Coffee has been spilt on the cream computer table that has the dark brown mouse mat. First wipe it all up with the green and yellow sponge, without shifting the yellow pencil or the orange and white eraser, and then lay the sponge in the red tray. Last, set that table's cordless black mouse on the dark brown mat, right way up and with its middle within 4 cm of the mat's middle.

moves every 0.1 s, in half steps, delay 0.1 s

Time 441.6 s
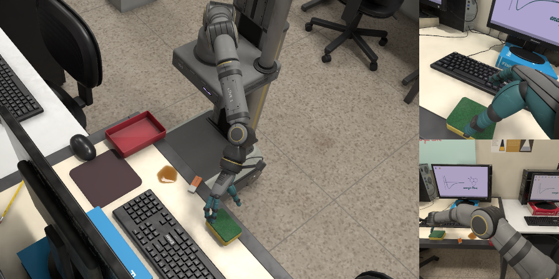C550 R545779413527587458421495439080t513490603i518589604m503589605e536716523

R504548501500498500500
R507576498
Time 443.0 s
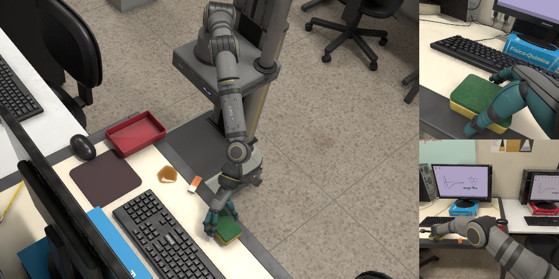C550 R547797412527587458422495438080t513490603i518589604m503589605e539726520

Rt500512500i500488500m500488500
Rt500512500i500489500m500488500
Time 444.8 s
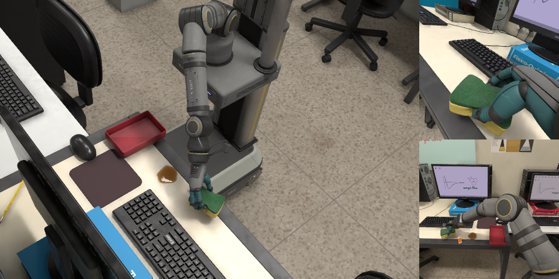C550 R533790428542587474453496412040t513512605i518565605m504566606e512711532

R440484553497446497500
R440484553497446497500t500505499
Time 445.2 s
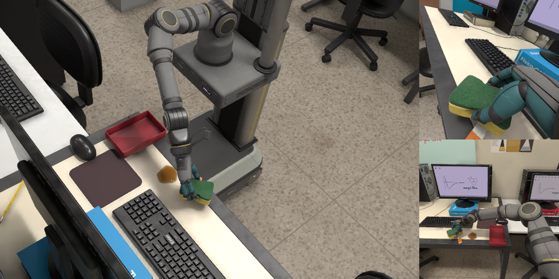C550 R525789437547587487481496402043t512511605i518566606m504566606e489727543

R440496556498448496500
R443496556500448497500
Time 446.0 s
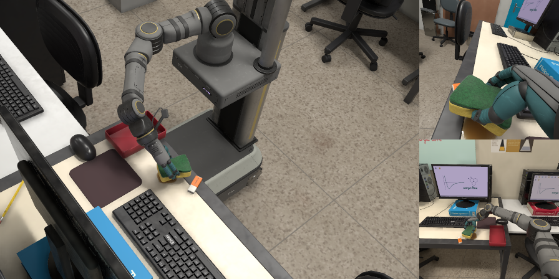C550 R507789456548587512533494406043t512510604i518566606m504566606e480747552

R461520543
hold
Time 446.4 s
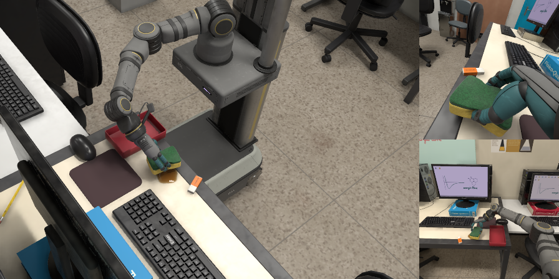C550 R500792464548586516541494409043t512510604i518566606m504566606e479750555

hold
hold
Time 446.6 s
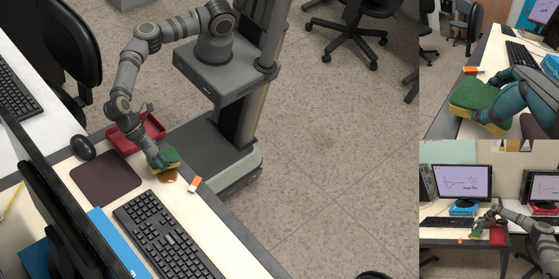C550 R500792464548586517542495409043t512510604i518566606m504566606e479750555

hold
hold
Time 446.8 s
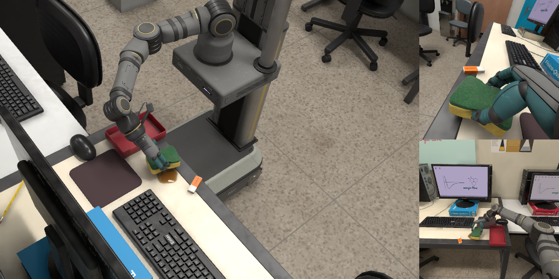C550 R499792464548586517542495409043t512510604i518566606m504566606e479750555

hold
R501500501
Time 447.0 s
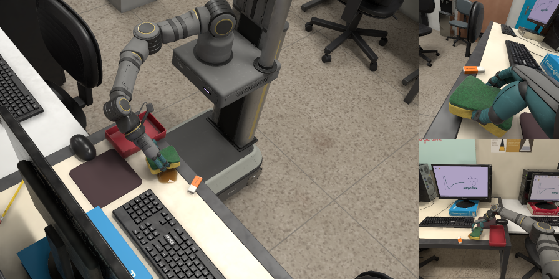C550 R500792464548586517542495409043t512510604i518566606m504566606e479750555

hold
hold
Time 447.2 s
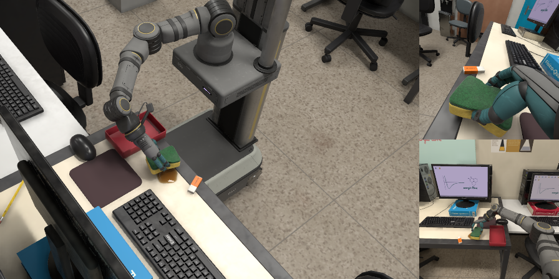C550 R500792464548586517541495409043t512510604i518566606m504566606e479750555

hold
R500518500
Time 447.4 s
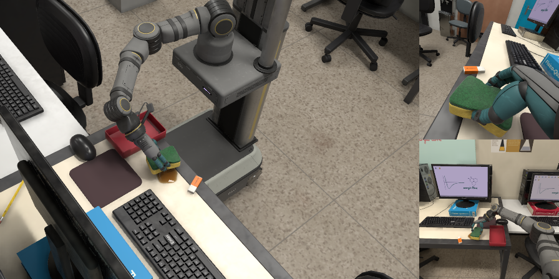C550 R500792464548586517542495409043t512510604i518566606m504566606e479750555

R500534500
R504538496
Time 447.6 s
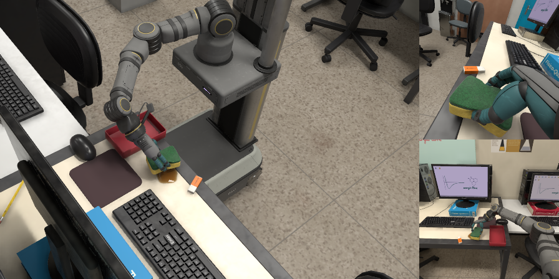C550 R500793464548586517541495409043t512510604i518566606m504566606e479750555

R509530487
R520516475
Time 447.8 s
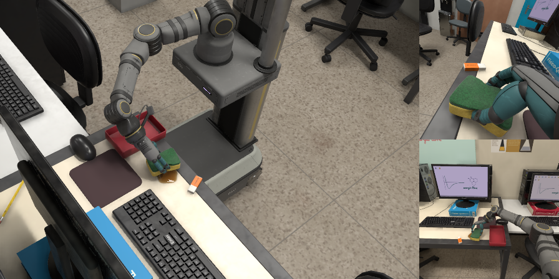C550 R500796464548586517541495409043t512510604i518566606m504566606e479751555

R530508462
R539504454m500498500
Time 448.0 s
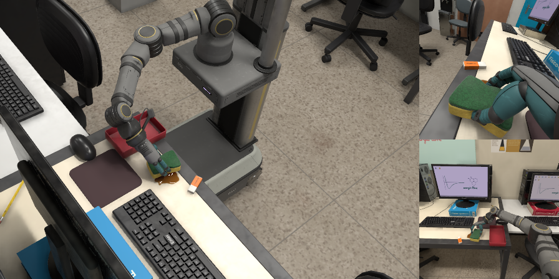C550 R500797463548586517542495409044t512510604i518566606m504566605e480752553

R538502450499500501500
R525500452
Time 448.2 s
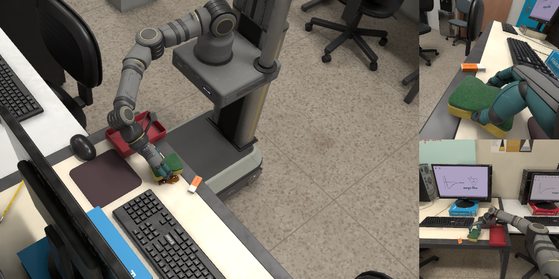C550 R503798459548586517542495409044t512509604i518566606m504566605e482752550

R505500462
R481500491
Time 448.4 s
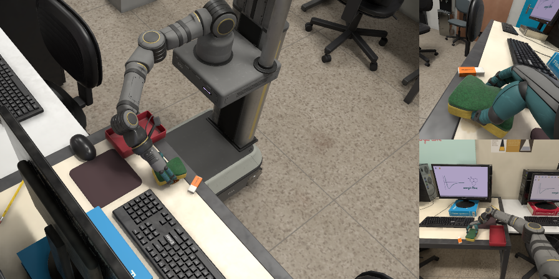C550 R506798455547586517542495409044t512509604i518566606m504566606e484752547

R463500523t500506500
R448500550e468508547
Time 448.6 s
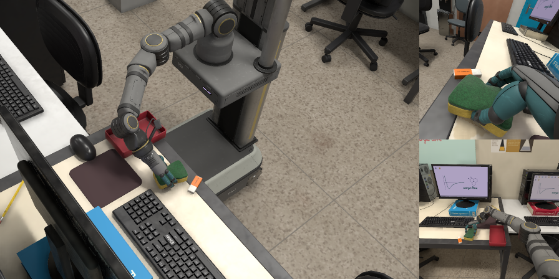C550 R506798453547586517542495409044t513509604i518566606m504566606e486752544

R445496563t500506500
R450470563t500507500i499496499
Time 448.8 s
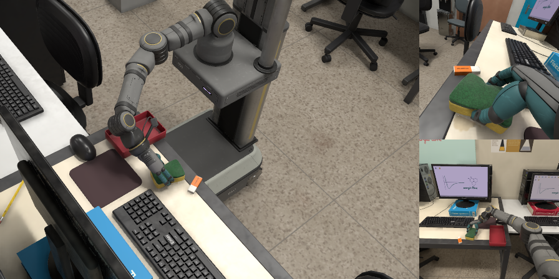C550 R502798456547587516542495409044t513510605i518567606m504567606e484752546

R457442558i499495499m500496499
R456420560t500511499i500494499m500495499
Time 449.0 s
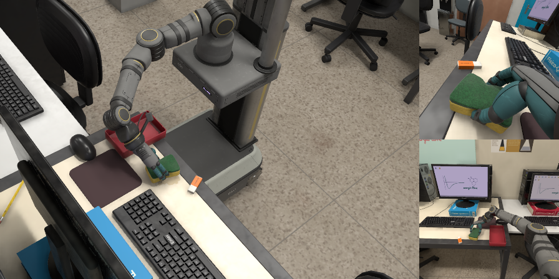C550 R498798461547587516542495409044t513510605i518567606m504567606e481752551

R450418569i500494499
R441440585e469478578
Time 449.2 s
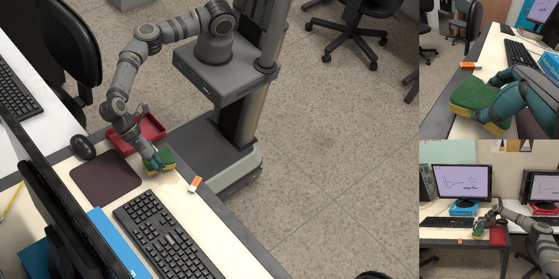C550 R495792465547587516541494409043t513511605i518566605m504566606e479749556

R432464598t500508499i500496499e471490582
R427484606t500506500i500497500m500497500e475504586
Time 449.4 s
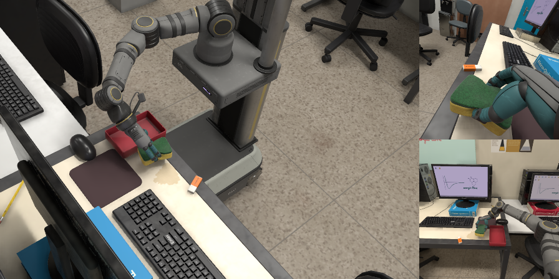C550 R491786470547587516541494409040t513512605i518565605m504566606e476747561

R427492606i500498500
R436496593t500505499
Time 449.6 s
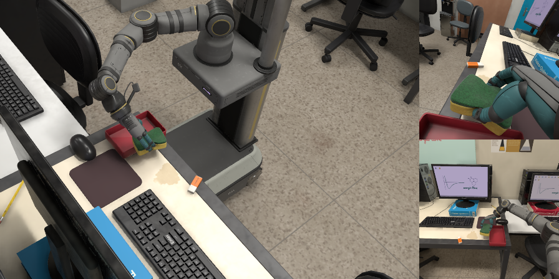C550 R486785478547587516541494409040t512512605i518565605m504566606e474747568

R448500574t500505499m500497499
R467500548
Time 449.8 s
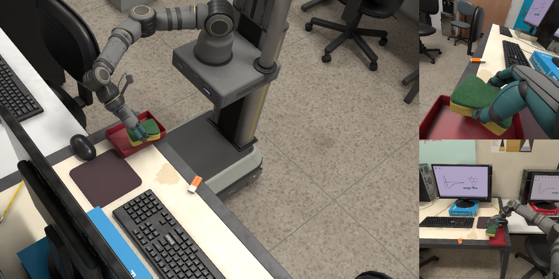C550 R481784486547587516541494409041t512511605i518565605m504566606e473747574

Ri500498500
Rt501505500
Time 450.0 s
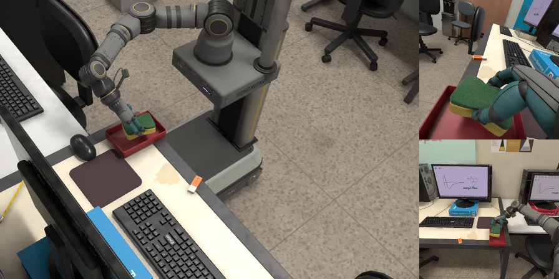C550 R477784491547587516541494409042t512511604i518565605m504566606e473747578

hold
hold
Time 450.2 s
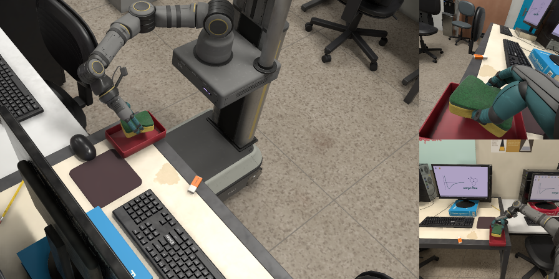C550 R477784492547587516542494409043t512510604i518566605m504566606e473747579

Rt500506500
R500502500t500508500i500496500
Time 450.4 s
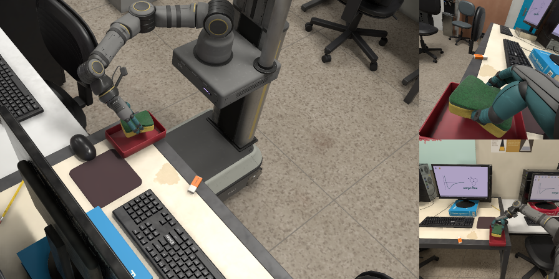C550 R477784492547587516542495409044t513509605i518566605m504566606e473747579

R497514500t500510499
R497530500t500510499i500495499m500496499
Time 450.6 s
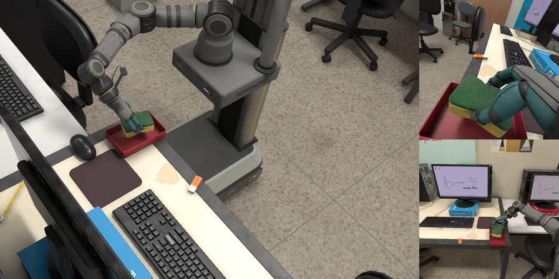C550 R477784492547587517542495409044t513510605i518566606m504566606e473747579

R494544500t500509499
R494552500t500507499i500496499m500497499
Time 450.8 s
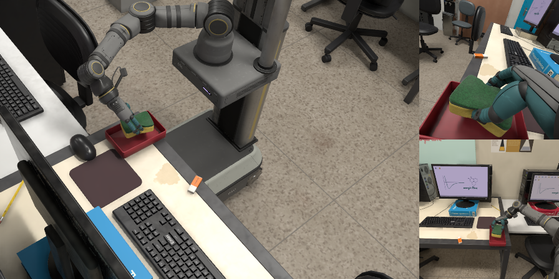C550 R476786492547587517542495409041t513511605i518565606m504566606e473747578

R494552500t500506500i500498500
R496548502t500505500
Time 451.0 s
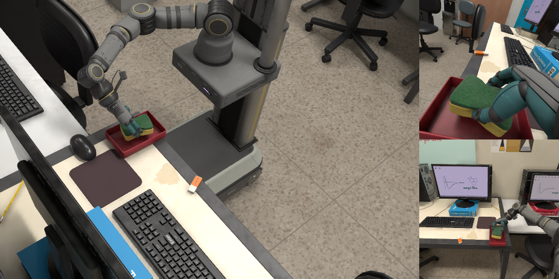C550 R476790492547587517542495409041t512512604i518565605m504566605e473749578

R497534503
hold
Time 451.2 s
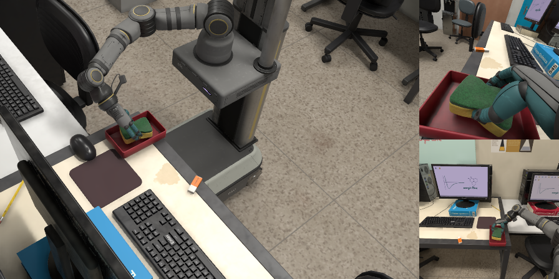C550 R476794492547586517542495409042t512511605i518565605m504566605e473751578

Rt500505500
hold
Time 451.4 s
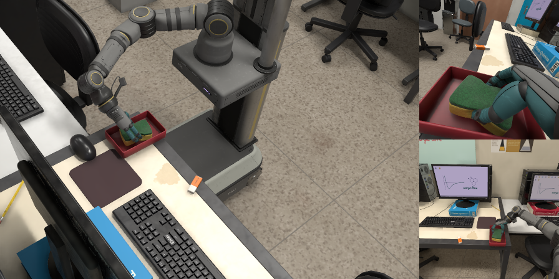C550 R476796492547586517542495409043t512510605i518566605m504566605e473751578

hold
Rt501509499i500495499
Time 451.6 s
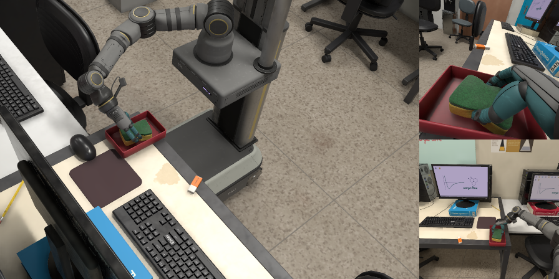C550 R476796492547587517542495409043t512510605i518566605m504566605e473752578

Rt501511499m500496500
Rt501506500i500499500m500501500
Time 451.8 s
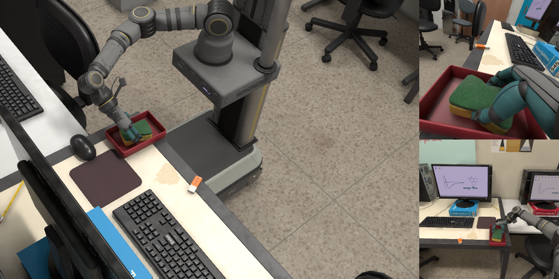C550 R476796492547587517542495409044t512510605i518566605m504566605e473752578

Rt500495501i500509501m500508501
Rt500488500i500514500m500513500
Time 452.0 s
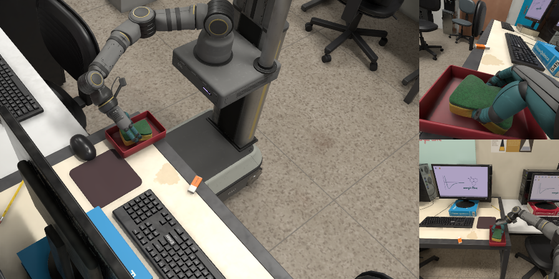C550 R476796492547587517542495409042t513511605i518565605m504566606e473752578

Rt500489499i499513499m500512499
Rt500491499i499509499m500509499
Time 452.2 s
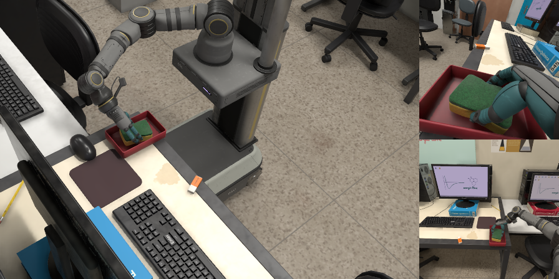C550 R476796492547587517542495409056t513505605i518574606m504574606e473752578

Rt500495500i500503500m500503500
Rt500499500
